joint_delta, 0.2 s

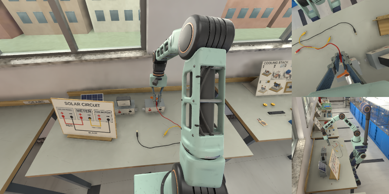R joints 8 36 13 91 -5 70 -168, 485 16 185, -30 3 -95, 11 99 0, 11. Torso joints 390. Base. Camera 1 128 728, 70 -6 -71, -9 -100 0

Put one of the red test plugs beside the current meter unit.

R501499500500500500499489 B501533500
